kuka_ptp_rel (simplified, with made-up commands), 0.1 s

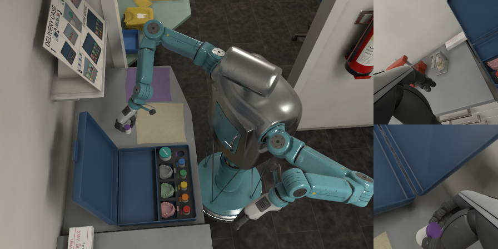R joints 116 56 -124 118 -129 54 -103, 514 -254 84, 0 -1 -100, 100 2 0, 23, tips 15 28 124, 21 66 125, 4 66 125. L joints 66 113 -22 126 108 -78 25, 330 415 339, 0 0 -100, -100 0 0, 96, tips 15 12 123, 21 -106 124, 4 -106 125. Torso joints 297. Base. Camera 724 604 1454, -29 -46 -84, -88 48 4

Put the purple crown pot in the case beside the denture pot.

R: PTP_REL {A1 0.88, A2 1.26, A3 -0.06, A4 2.48, A5 1.03, A6 -0.81, A7 -2.90}
R: GRIP(8.3)
R: SET_thumb({thumb_x 0.1, thumb_y 2.0, thumb_z -1.0})
R: SET_index({index_x 0.6, index_y -1.9, index_z -0.8})
R: SET_middle({middle_x -0.3, middle_y -1.4, middle_z -0.7})
L: PTP_REL {A1 -0.23, A2 -0.16, A3 0.22, A4 -0.12, A5 -0.08, A6 -0.08, A7 0.04}
